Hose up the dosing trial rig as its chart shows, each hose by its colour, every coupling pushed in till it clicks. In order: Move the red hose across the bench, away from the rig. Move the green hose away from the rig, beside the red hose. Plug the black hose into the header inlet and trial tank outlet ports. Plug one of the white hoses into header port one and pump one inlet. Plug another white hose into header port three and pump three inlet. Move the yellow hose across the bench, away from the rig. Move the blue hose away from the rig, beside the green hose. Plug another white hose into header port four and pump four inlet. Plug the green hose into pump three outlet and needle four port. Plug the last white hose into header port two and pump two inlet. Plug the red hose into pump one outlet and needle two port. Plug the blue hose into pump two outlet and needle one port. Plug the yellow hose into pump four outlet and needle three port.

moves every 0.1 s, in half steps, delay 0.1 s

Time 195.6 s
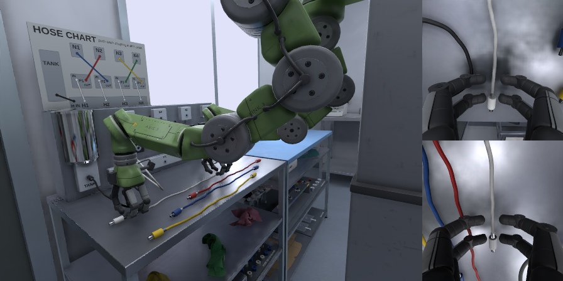C510 R500577465502600501427501569021t518481631i518518630m482518630r482482631e568527433 L436577389499600498577500436021t518519631i518482631m482482630r482518631e507518357

R502512500t500503498i500494498m500494498r500506497 L504512500t500498499i500506498m500505498r500495498
R502506500t500499500i500499500m500499500r500501500 L504506500500500500500t500501500i500501500m500501500r500499500
Rt500502499i500497499m500497499r500503499 Lt500498499i500504499m500503499r500497499
Rt500500501i500503501m500503501r500497501 Lt500499500i500498501m500498501r500502501
Rt500502501i500499501m500499501r500501501 Lt500497501i500502501m500501501r500498501
R502500500t500504501i500497501m500496501r500504501 Lt500495501i500504501m500503501r500496501
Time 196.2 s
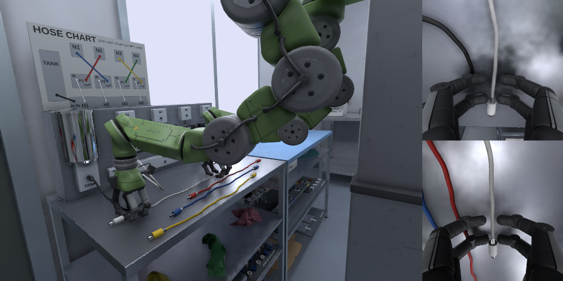C510 R500579465502600501427500569016t518483630i518515629m482515630r482485630e569528433 L436579389498600498577500437017t518517630i518484630m482485630r482515630e507519357

Rt500505501m500496501r500504501 Lm500504501
Rt500504500i500496500m500495500r500505500 Lt500495500i500505500m500505500r500495500
Rt500504501i500496501m500495500r500505500 L502502498t500496500i500506499m500505500r500495500
Ri500496501m500498500r500502500 Lt500496500m500505500r500495500
Rt500503501i500496501m500500499r500500499 Lt500496500i500506500m500500499r500500499
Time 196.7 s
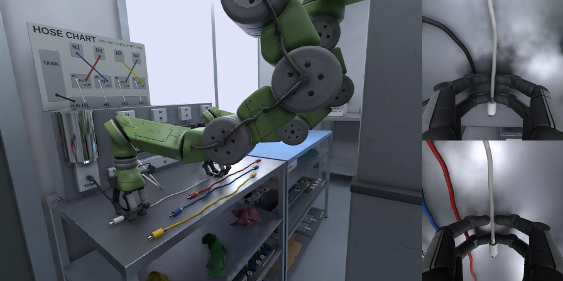C510 R500579465502600501427500569006t518489630i518510630m482511631r482490631e569528433 L436579389498600498577500437008t518511631i518487631m482489631r482510631e507519357

Rt500504500i500495500m500500499r500500499 Lt500496500i500506500m500500499
Ri500494499 Lt500496500i500501500
Rt500500499i500497500 Lt500495499
Rt500502498i500495497m500496498r500504498 Lt500495499
Rt500505496i500492495m500493496r500507496 Lt500495499i500501499
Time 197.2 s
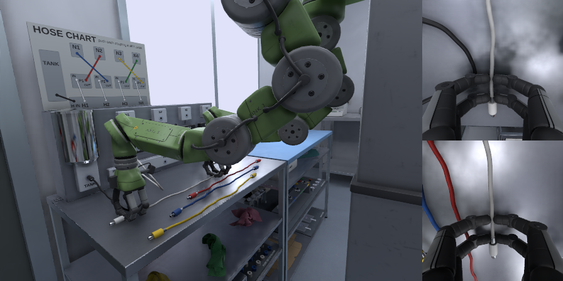C510 R500579465501600501427500569003t518490631i518509631m482511631r482489631e569528433 L436579389498600498577500437002t518506632i518488632m482489631r482511630e507519357

Rt500507496i500490494m500490495r500510495 Lt500498498i500505498m500503499r500497499
Lt500497496i500509495m500507496r500494497
Lt500495495i500512493m500510494r500491495
Li500512494
Lm500509495
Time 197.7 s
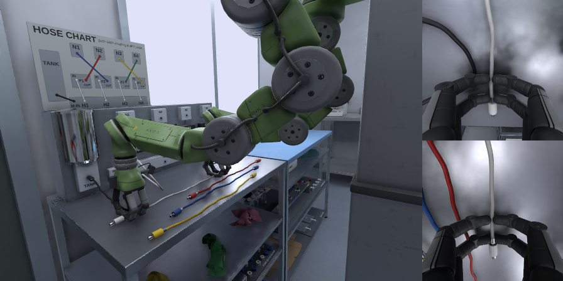C510 R500579465501600501427500569001t518491630i518508630m482510630r482490630e569528433 L436579389498600498577500437001t518506630i518489630m482490630r482509629e507519357

Li500510495r500493496
Lt500500498i500505497m500504497r500498498
Lt500508499i500498499m500496499r500505500
Lt500512500i500494500m500492500r500509501
Lt500511501i500493501m500492501r500509502
Lt500506501i500493501r500506501
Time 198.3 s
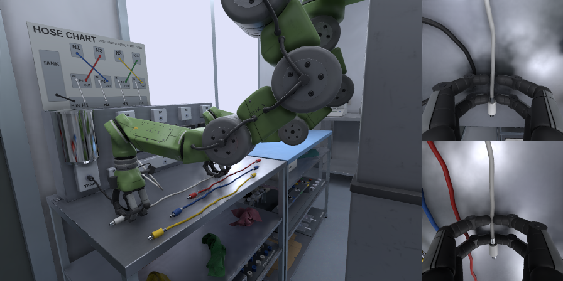C510 R500579465501600501427500569001t518491630i518508630m482510630r482490630e569528433 L436579389498600498577500437013t518515630i518486630m482485630r482515630e507519357

Li500494501m500498501r500502500
hold
Li500497501
Lt501501501
L502498500t501505501i500494501m500496500r500504500
L502490500t501510501i500489501m500492500r500508500
L500476500t500511500i500489500
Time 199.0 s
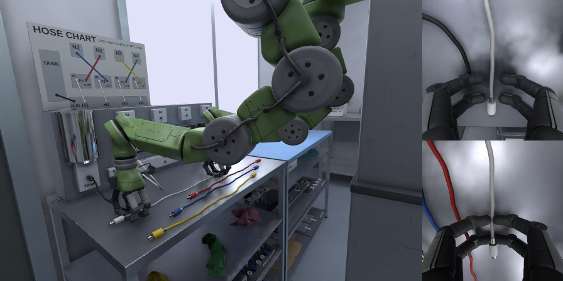C510 R500579465501600501427500569001t518491630i518508630m482510630r482490630e569528433 L436579389498600498577500437022t518518631i518480630m482482631r482518630e507519357

L500460500t500505499i500494500
L502456500t499500499i500501499
L502464500t500497500
L502478500i500503500
L500490500t500499500i500502500
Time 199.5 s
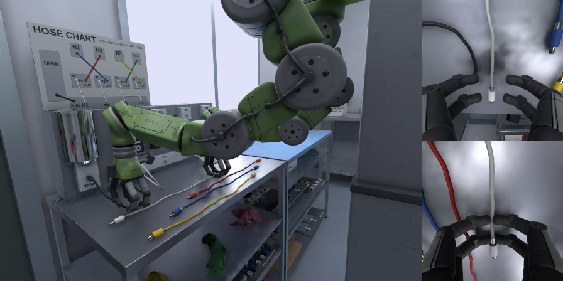C510 R500579465501600501427500569001t518491630i518508630m482510630r482490630e569528433 L436570389498600498577500437039t518527630i518472630m482474631r482526630e507516357

hold
hold
hold
L494506490t500497500i500504500m500504500r500496500
L486514482t500496500i500505500m500505500r500495500
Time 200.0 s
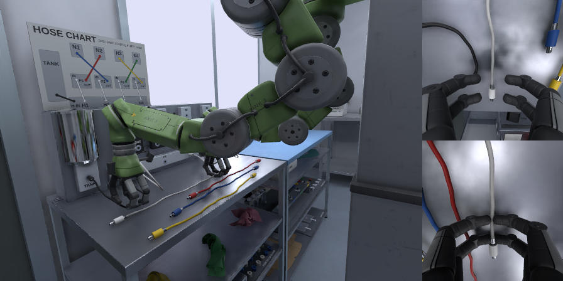C510 R500579465501600501427500569001t518491630i518508630m482510630r482490630e569528433 L436569388498600498577500436036t518526630i518474630m482474631r482526630e506516357

L484522482t500496500i500505500m500505500
L488524482500498502500t500497500i500505500m500505500r500495500
L498524486t500498500i500504500m500504500
L508520490t500498500
L518510486t500497500
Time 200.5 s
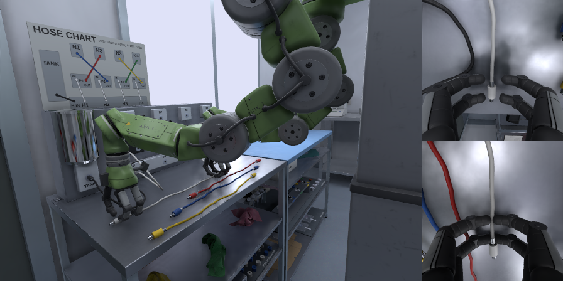C510 R500579465502600501427500569001t518491630i518508630m482510630r482490630e569528433 L433576384498600498578500437024t518521631i518481630m482481631r482519630e505518357

L526502480500500500500t500499499i500503499m500504498r500497499
L528498478t500499500i500501500m500501500r500499500
L528498480i500502499m500502499r500498499
L522490484t500499501i500499501m500498501r500501501
L514480492500498500500t500502501i500496501m500495501r500504501
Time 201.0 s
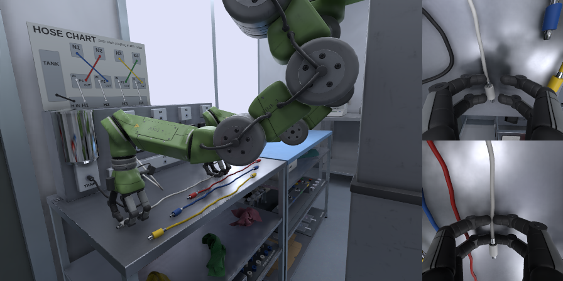C510 R500579465501600501427500569001t518491630i518508630m482510630r482490630e569528433 L439576379498600498578500437020t518519630i518483630m482483630r482517630e512519354

L504472512500492500500t500507500i500491501m500491501r500509501
L500470530500486500500m500492500r500508500
L498474534500482500500
L498484528500484498500
L500492516
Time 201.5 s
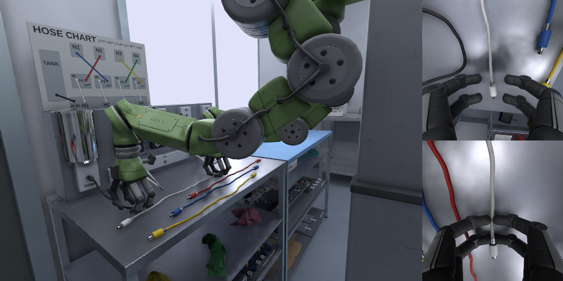C510 R500579465502600501427500569001t518491630i518508630m482510630r482490630e569528433 L440570383498600498583501445034t518525631i518475631m482475631r482525631e512516354

L500496506500498500500
L502500500
hold
Lt500496500i500503500m500503500r500497500
L502506500500496500500t500493500i500505500m500505500r500495500
L504516502500492500500t500494500i500505500m500505500r500495500
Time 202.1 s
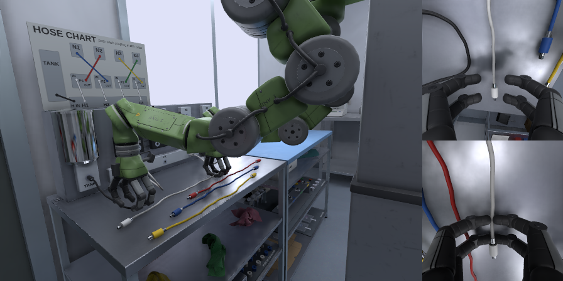C510 R500579465502600501427500569001t518491630i518508630m482510630r482490630e569528433 L440569386498600498585500448035t518525631i518475631m482475631r482526631e510515355

L504524504500486500500t500497500i500505500m500505500r500495500e502514500
L504530504500484500500t500499500i500505500m500505500r500495500
L504530502500490500500t500499500
L502526500500496502500t500498500
L502520498500498502500t500500499i500503498m500503499r500497499
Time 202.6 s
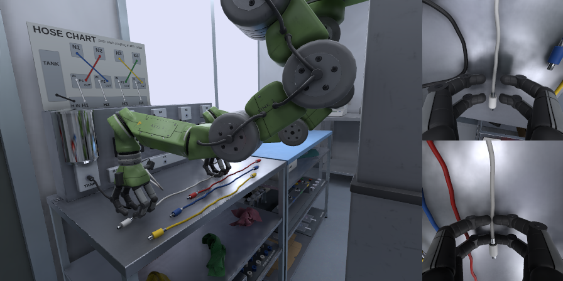C510 R500579465501600501428500569001t518491630i518508630m482510630r482490630e569529433 L440575386499600497590499457022t518519631i518481631m482481631r482519631e510518355

L502512500t500498498i500506497m500506497r500494497
L502506500t500501500i500501500m500501500r500499500
Lt500499501i500498501m500498501r500502501
Lr500503502
Lt500498502i500501502m500502501r500498501
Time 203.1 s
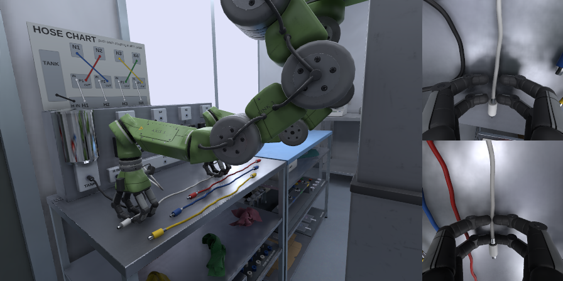C510 R500579465502600501428500569001t518491630i518508630m482510630r482490630e569529433 L440579386498600497591500458016t518517629i518486629m482485630r482515630e511519355

Lt500495501i500504501m500505500r500495500
hold
Lt500496500i500505500m500505500r500495500
Lt500497500i500505500m500505500r500495500
Lt500497500m500505500r500495500
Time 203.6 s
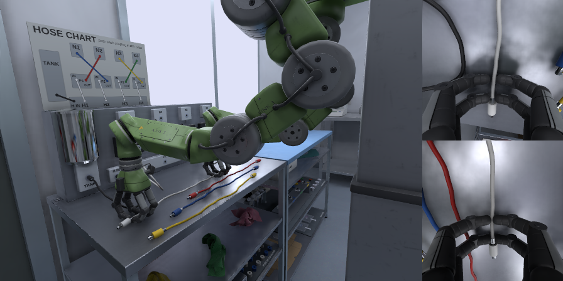C510 R500579465502600501428500569001t518491630i518508630m482510630r482490630e569529433 L440579386498600498591500458008t518512630i518488630m482488630r482512630e511519355

Lt500497501i500504501m500499500r500500499
Lt500496500i500505500m500499499r500501499
R502498498 L502500498t500496500
R502492498 L504494498t500500499i500503500
R500476498502498500500 L506476502500502500500t500498498i500504497m500505498r500496498
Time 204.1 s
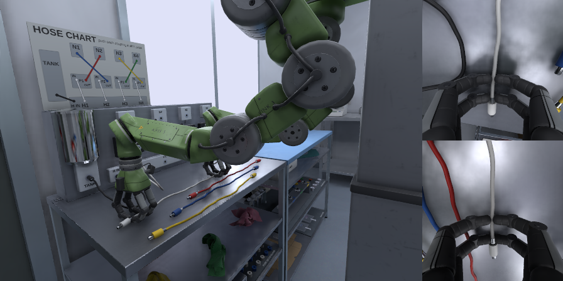C510 R500579465502600501428500569001t518491630i518508630m482510630r482490630e569529433 L440579386498600498591501458002t518510631i518491631m482489631r482511631e511519355

R496454494500494500500e492474502 L506452508500506502500t500495497i500508495m500508497r500492497e500494500
R492438490500484500500e494480502 L508434516502514504500t500493495i500510493m500510495r500490495e502482502
R488436488500468500500 L510428526504528506500
R484442488498456500500 L512430534504540508500t500493496i500510494r500494497
R482446488498448500500 L510434538506548512500m500505497
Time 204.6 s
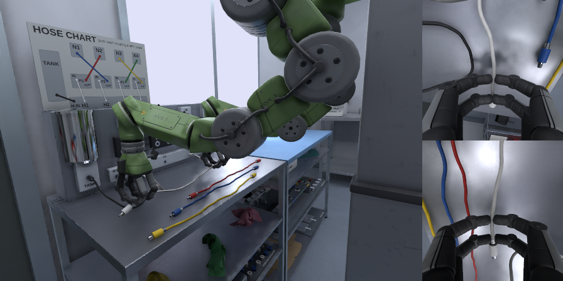C510 R499569464501600502421499562001t518491630i518508630m482510630r482490630e567524433 L441568389496600499587503451001t518509631i518492631m482494628r482506628e512515355

R480448488498444500500 L510436540506550512500
R480450488498444500500 L510436538506550512500
R480454490498444500500 L506438538504552510500m500506497
R478460492496444502500 L506446540504552508500
R472476496496444506500 L504456544500550506500
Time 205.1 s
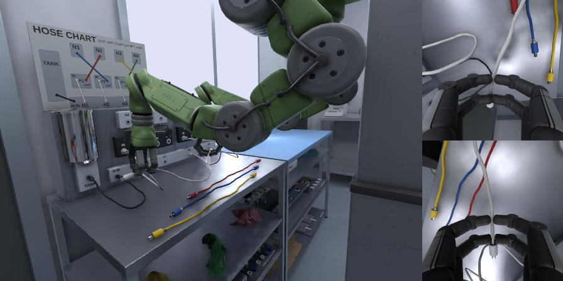C510 R492553460500600501401500511001t518491631i518508630m482510630r482491630e561515434 L443548401486599509551515415001t518509631i518492631m482494628r482506628e513512355

R466492502494446512500 L502470546496548504500
R462506504494446514500 L500480548494548500500
R458512506494446514500 L498486550492548500500
R458514506492448516500 L498488550490548500500
R458514508492448516500 L500488550490548500500
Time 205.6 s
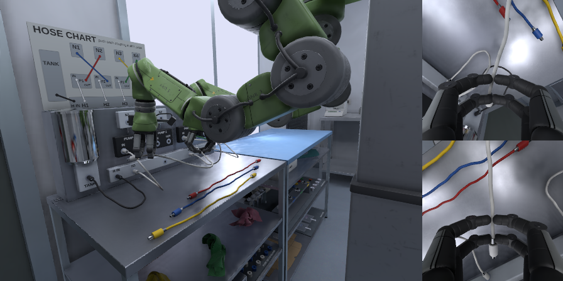C510 R482552460493600494409491460001t518491631i518508630m482510630r482491630e555513437 L443541414488599511506512401001t519509631i518492631m482494629r482506628e506509362

R458516512492450516500 L498488548492544498500e464490542
R454522520490456516500 L494490546492540496500e462484546
R450530532488468514500 L484492542490528494500e460468546
R444538548486484512500e476494522 L476492538490516490500e458456546
R446542552488494510500 L478496526492506490500e462460536
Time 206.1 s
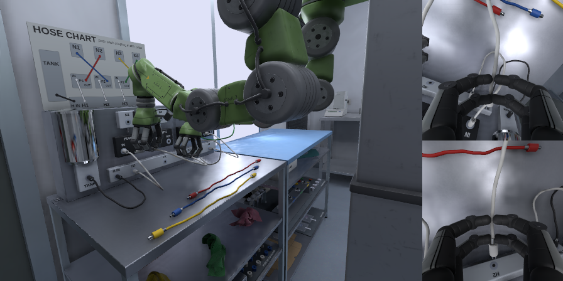C510 R469558465485597480436475428001t518491631i518508630m482510630r482491630e546513445 L441538427495600505469503405001t519509631i518492631m482494629r482506628e497503374

R450540544492498506500e452466542 L484498514496502494500
R462530530 L494498504498500498500
R476518516
R488512506500502502500
R494506502500502502500
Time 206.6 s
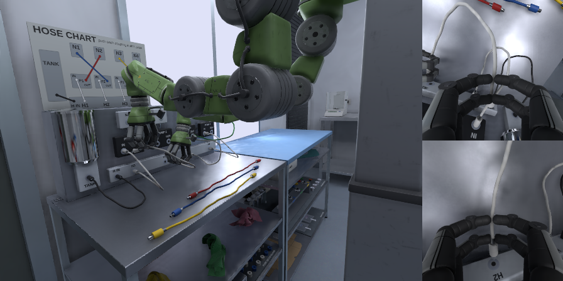C510 R456567475482594473439467427001t518491631i518508630m482510630r482491630e536507454 L437538431500600500466500406001t519509631i518492631m482494629r482506628e491497379

R498502502
hold
hold
hold
L502498498
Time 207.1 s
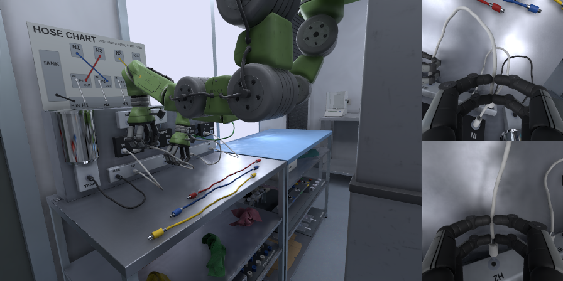C510 R455568476481594473439467428001t518491631i518508630m482510630r482491630e535507454 L437538431500600500466500406001t519509631i518492631m482494629r482506628e491497379

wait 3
L502498498
hold
hold
R494498506502502500500
R486496512502504502500
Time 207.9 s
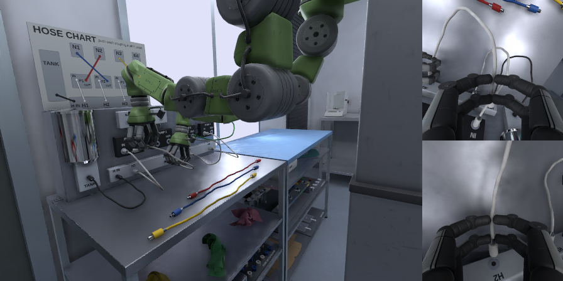C510 R455568476481594473439467428001t518491631i518508630m482510630r482491630e535507454 L437538431500600500466500406001t519509631i518492631m482494629r482506628e491497379

R484496512
R488498512
R492498510
R496500506
hold
